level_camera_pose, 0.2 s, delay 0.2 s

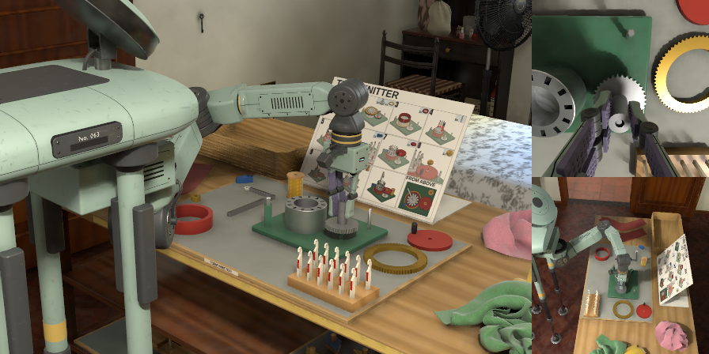R 175 662 1616, 0 100 0, 73 0 -68, 20. Base. Camera 763, 0 34 94, 100 -1 0
R544666654500600500573500432020 B500500500

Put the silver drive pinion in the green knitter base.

R544672654500600500573500432032
